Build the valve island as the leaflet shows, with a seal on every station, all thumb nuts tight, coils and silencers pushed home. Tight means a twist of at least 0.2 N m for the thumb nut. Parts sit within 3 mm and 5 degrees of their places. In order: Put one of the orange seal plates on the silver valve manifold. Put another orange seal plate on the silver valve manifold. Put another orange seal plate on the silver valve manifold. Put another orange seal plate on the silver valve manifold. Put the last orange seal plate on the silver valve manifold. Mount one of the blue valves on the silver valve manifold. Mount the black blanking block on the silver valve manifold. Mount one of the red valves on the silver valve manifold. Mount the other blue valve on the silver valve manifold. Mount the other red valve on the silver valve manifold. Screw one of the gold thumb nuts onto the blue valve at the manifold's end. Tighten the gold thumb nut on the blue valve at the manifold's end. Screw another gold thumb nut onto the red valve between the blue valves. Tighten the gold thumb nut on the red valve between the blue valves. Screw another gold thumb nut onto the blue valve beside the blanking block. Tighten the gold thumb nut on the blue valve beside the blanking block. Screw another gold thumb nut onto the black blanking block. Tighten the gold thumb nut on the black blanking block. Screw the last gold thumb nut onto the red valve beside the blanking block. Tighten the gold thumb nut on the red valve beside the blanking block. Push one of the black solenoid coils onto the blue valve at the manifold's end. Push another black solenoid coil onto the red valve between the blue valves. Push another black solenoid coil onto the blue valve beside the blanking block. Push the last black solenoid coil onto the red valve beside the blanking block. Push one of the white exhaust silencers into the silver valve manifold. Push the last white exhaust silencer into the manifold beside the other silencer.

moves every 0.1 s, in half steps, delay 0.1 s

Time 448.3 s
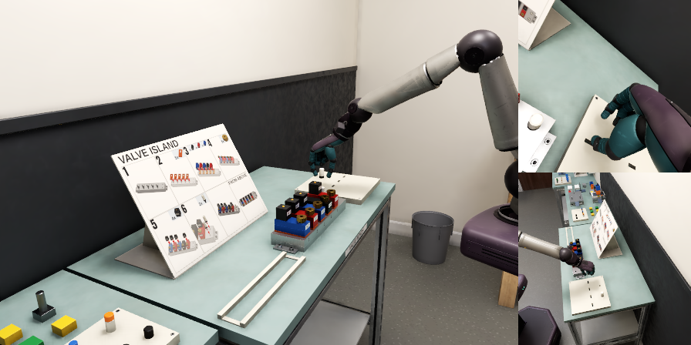C517 R549596567500600499413501550017t515524625i515569626m506543574r490540566l478539559e629505502

R525498646502500500500
R524498635
R521500617
R517504585
R512506553
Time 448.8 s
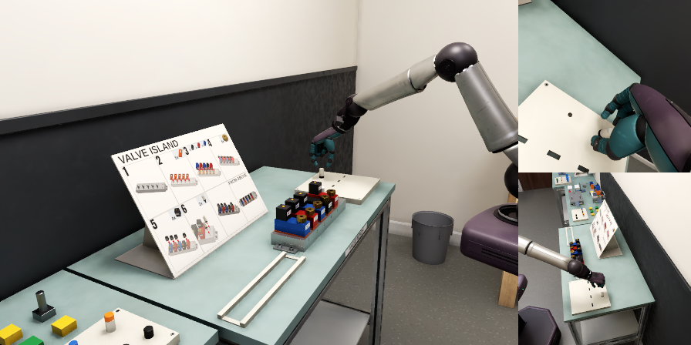C517 R553597592501600499413501550017t515524625i515569626m506543574r490540566l478539559e625511515

R507506528
R504502511
hold
hold
R502502500502502500500
R502506502
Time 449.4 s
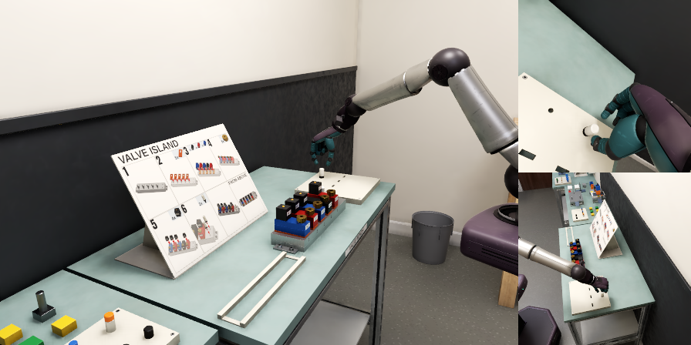C517 R554598599500600499413500550017t515524625i515569626m506543574r490540566l478539559e624513520

R502518502
R502530500
R502538500
R502540500t500507500i500495500
R502532500
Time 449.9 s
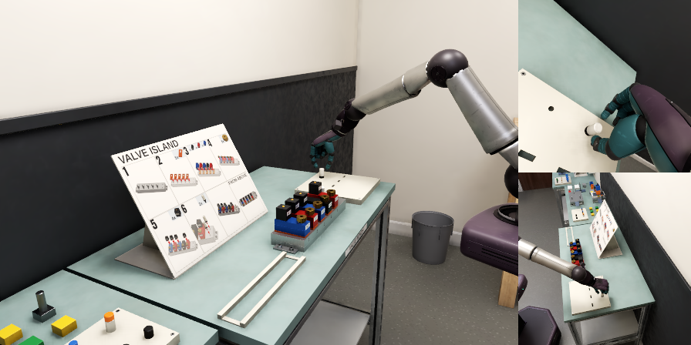C517 R554602599500600500414500550017t515524625i515569626m506543574r490540566l478539559e623514521

R504522501i500494500
R504510499t500505500i501494500
Rt500505500i501494500
Rt500505500i501494500
Rt500503499i500496499
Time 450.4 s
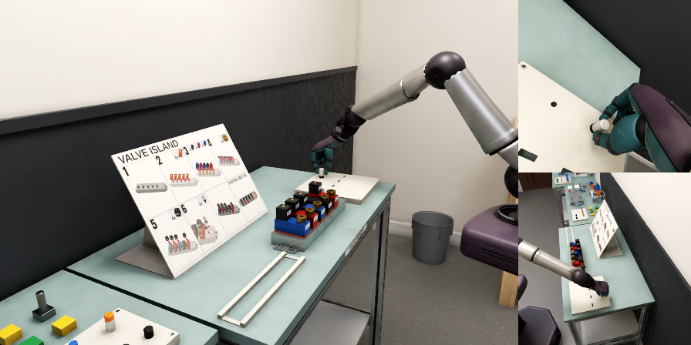C517 R554606599500600500414500551005t515532625i516562626m506543574r490540566l478539559e623515522

Rt501509497i501491497m500500498r500500499l501500499
Rt501515494i502485494m500500497r500500497l501500497
Rt501517494i502485494m500500497
Rt501517494i502484494m500500497r500500497
Rt501514496i502487496m500500497r500500497l500500498
